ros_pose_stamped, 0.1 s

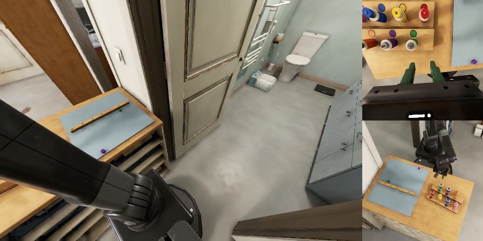R 457 235 161, 0 0 -100, -5 -100 0, 35. Base. Head -45 48. Camera -113 -55 576, 47 -47 -74, -71 -71 0
pose: {position: {x: 0.4568, y: 0.2347, z: 0.1612}, orientation: {x: -1.000, y: 0.024, z: -0.001, w: 0.002}}
gripper: {position: 0.0353}
base: {forward: 0.0000, left: 0.0000, turn_left: 0.000}
head: {pan: -0.787, tilt: 0.839}

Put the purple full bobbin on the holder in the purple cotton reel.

pose: {position: {x: 0.4382, y: 0.1895, z: 0.1537}, orientation: {x: -1.000, y: 0.024, z: 0.000, w: -0.001}}
base: {forward: -0.0001, left: 0.0000, turn_left: 0.000}
